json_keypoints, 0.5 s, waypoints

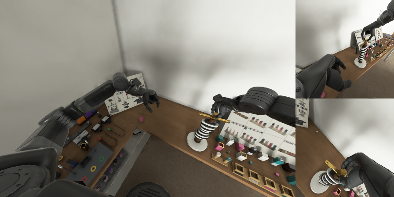R 495 -241 1083, 0 0 -100, 100 2 0, 19, tips 15 29 124, 24 63 125, 7 64 125, -10 41 58, -21 41 53. L 434 83 1106, -28 -47 -84, -86 52 0, 23, tips 15 -21 125, 15 -73 126, 6 -43 74, -10 -40 66, -21 -39 60. Base. Head 15 42. Camera 73 22 1496, 72 20 -66, 26 -97 0
{"right": {"points": [495.3, -241.4, 1203.2, 475.4, -241.6, 1083.2, 514.6, -240.8, 1083.1], "thumb": [15.3, 29.1, 123.8], "index": [24.3, 62.7, 125.4], "middle": [6.5, 63.8, 124.8], "ring": [-9.5, 40.7, 58.1], "little": [-21.3, 40.7, 52.8]}, "left": {"points": [468.2, 139.3, 1206.9, 416.1, 94.3, 1106.3, 452.6, 72.4, 1106.3], "thumb": [15.3, -20.6, 124.8], "index": [15.0, -73.0, 125.6], "middle": [6.4, -43.3, 74.2], "ring": [-10.0, -40.3, 66.0], "little": [-21.0, -38.8, 59.6]}, "base": [0.0, 0.0, 0.000], "head": [0.264, 0.724]}

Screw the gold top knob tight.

{"right": {"points": [495.3, -241.1, 1203.0, 488.8, -230.7, 1083.0, 500.9, -252.1, 1083.0], "thumb": [17.1, 45.8, 118.8], "index": [22.1, 52.0, 121.7], "middle": [6.2, 55.0, 121.1], "ring": [-10.5, 42.2, 56.1], "little": [-21.3, 41.8, 51.4]}, "left": {"points": [468.0, 139.6, 1207.0, 416.0, 94.6, 1106.3, 452.5, 72.6, 1106.3], "thumb": [15.4, -20.1, 124.8], "index": [15.0, -72.4, 125.6], "middle": [6.4, -43.4, 74.5], "ring": [-10.0, -40.2, 65.6], "little": [-20.7, -38.7, 59.7]}, "base": [0.0, -0.1, 0.000], "head": [0.266, 0.724]}
